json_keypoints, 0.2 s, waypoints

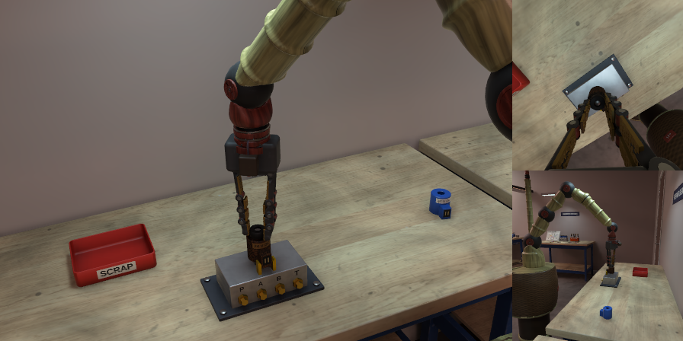R 623 -9 149, -1 1 -100, -80 -60 0, 30. Camera -47 555 720, 68 -58 -46, -67 -74 -5
{"arm": {"points": [623.9, -11.1, 268.9, 642.9, 5.6, 149.0, 602.5, -24.5, 149.0]}}

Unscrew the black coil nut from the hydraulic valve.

{"arm": {"points": [622.2, -13.6, 268.5, 631.7, 17.4, 148.7, 612.7, -43.2, 148.3]}}
